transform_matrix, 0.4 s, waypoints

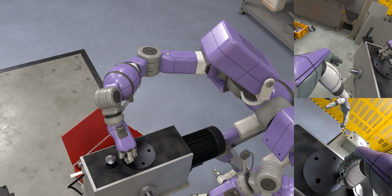R 656 -47 643, 1 -1 -100, -9 100 -1, 10, tips 15 34 124, 24 60 126, 6 59 125, -11 43 56. L 489 177 676, 7 -74 -66, -91 -33 27, 96, tips 15 12 123, 21 -106 124, 4 -106 125, -13 -107 122. Camera 959 648 1690, -33 -62 -71, -90 43 4
right matrix: -0.996 -0.088 0.007 0.656 -0.088 0.996 -0.008 -0.047 -0.007 -0.009 -1.000 0.643; gripper: 0.010; thumb: 0.015 0.034 0.124; index: 0.024 0.060 0.126; middle: 0.006 0.059 0.125; ring: -0.011 0.043 0.056
left matrix: 0.418 -0.906 0.068 0.489 -0.584 -0.326 -0.744 0.177 0.696 0.272 -0.665 0.676; gripper: 0.096; thumb: 0.015 0.012 0.123; index: 0.021 -0.106 0.124; middle: 0.004 -0.106 0.125; ring: -0.013 -0.107 0.122

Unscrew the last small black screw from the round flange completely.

right matrix: -0.890 0.455 -0.006 0.655 0.455 0.890 -0.008 -0.047 0.001 -0.010 -1.000 0.642; gripper: 0.017; thumb: 0.015 0.031 0.124; index: 0.024 0.065 0.126; middle: 0.006 0.063 0.125; ring: -0.010 0.042 0.057
left matrix: 0.417 -0.906 0.069 0.489 -0.584 -0.326 -0.743 0.177 0.696 0.270 -0.665 0.676
